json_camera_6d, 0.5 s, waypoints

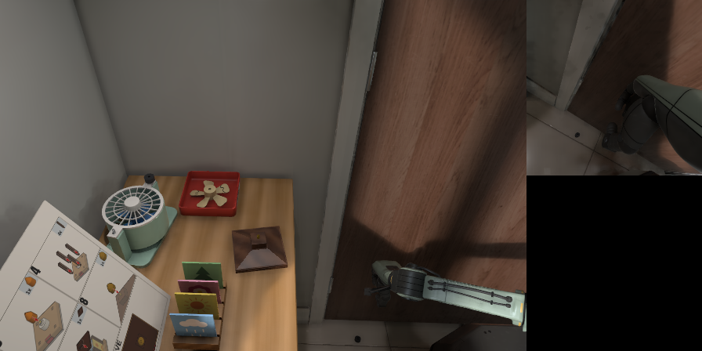R 353 361 1202, 0 76 65, 3 -65 76, 18, tips 22 30 128, 23 82 130, 8 52 90, -13 48 79. Base. Camera 1426, 0 -76 -65
{"arm": {"position": [0.353, 0.361, 1.202], "rotation": [-0.999, -0.020, 0.029, 0.035, -0.651, 0.758], "gripper": 0.018, "thumb": [0.022, 0.030, 0.128], "index": [0.023, 0.082, 0.130], "middle": [0.008, 0.052, 0.090], "ring": [-0.013, 0.048, 0.079]}, "base": [0.000, 0.000, 0.000]}

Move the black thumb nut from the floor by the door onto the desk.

{"arm": {"position": [0.353, 0.456, 1.284], "rotation": [-0.999, -0.020, 0.029, 0.035, -0.652, 0.758], "gripper": 0.018, "thumb": [0.022, 0.030, 0.128], "index": [0.023, 0.082, 0.130], "middle": [0.008, 0.052, 0.089], "ring": [-0.013, 0.048, 0.079]}, "base": [0.000, 0.000, 0.000]}
